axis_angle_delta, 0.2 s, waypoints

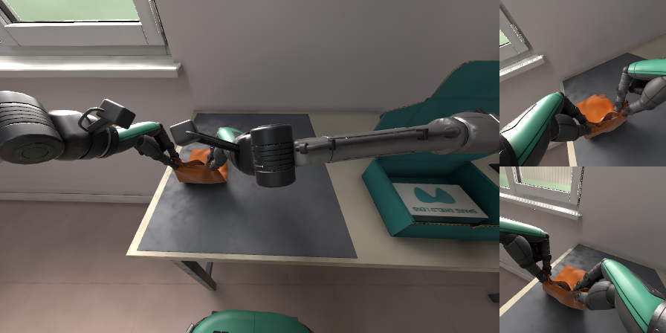R 463 107 97, 9 49 -87, 98 11 17, 0, tips 16 39 126, 26 49 125, 8 49 127, -10 43 56, -22 42 51. L 459 198 104, 7 -31 -95, -100 -2 -7, 0, tips 16 -39 126, 19 -52 126, 7 -45 62, -10 -43 56, -22 -42 51. Base. Head 3 34. Camera 192 5 390, 67 5 -74, 6 -100 -1

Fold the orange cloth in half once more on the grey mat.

right position: 0.8 0.0 0.0; rotation: -0.05 0.95 -0.32 0.9; thumb: 0.2 2.8 -1.2; index: -0.6 -1.3 -0.6; middle: -0.3 -1.3 -0.8; ring: -0.1 0.0 0.0; little: 0.0 0.0 0.0
left position: 0.8 0.2 0.0; rotation: 1.00 0.08 0.02 0.5; thumb: 0.1 -1.9 -0.6; index: 0.1 1.6 -0.6; middle: 0.0 0.1 0.1; ring: 0.0 0.0 0.0; little: 0.0 0.0 0.0
head: 0.1 0.0
